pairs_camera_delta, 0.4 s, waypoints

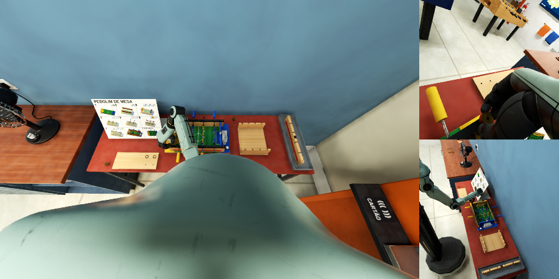R -266 32 927, 0 47 88, -85 47 -25, 17, tips 19 39 148, 31 74 149, 8 75 149, -13 52 68. Base. Head 10 62. Camera 944, 0 -47 -88

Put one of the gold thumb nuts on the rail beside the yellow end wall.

position x=+0 y=+2 z=+1 rotation rx=+0.3 ry=+15.3 rz=+29.2 grip=-15 thumb thumb_x=+0 thumb_y=+5 thumb_z=-1 index index_x=-1 index_y=-2 index_z=+0 middle middle_x=+0 middle_y=-2 middle_z=+0 ring ring_x=+0 ring_y=+0 ring_z=+0 | base forward=+0 left=+0 turn_left=+0.0 | head pan=+0.1 tilt=+0.0
